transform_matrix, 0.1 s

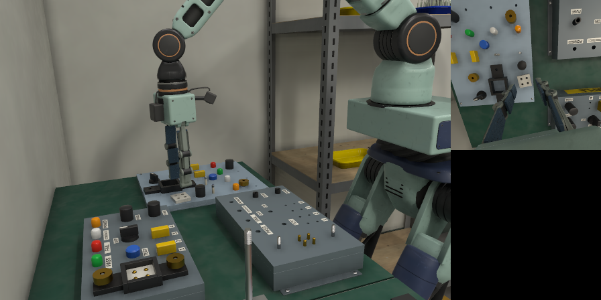R 554 -90 65, -1 1 -100, -19 98 1, 51. Base. Camera 713 704 348, -31 -91 -28, -94 33 -3
matrix: -0.982 -0.186 -0.006 0.554 -0.186 0.982 0.006 -0.090 0.005 0.007 -1.000 0.065; gripper: 0.051
base: 0.000 0.000 0.000

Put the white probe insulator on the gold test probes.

matrix: -0.990 -0.143 -0.003 0.555 -0.143 0.990 0.002 -0.094 0.003 0.003 -1.000 0.056
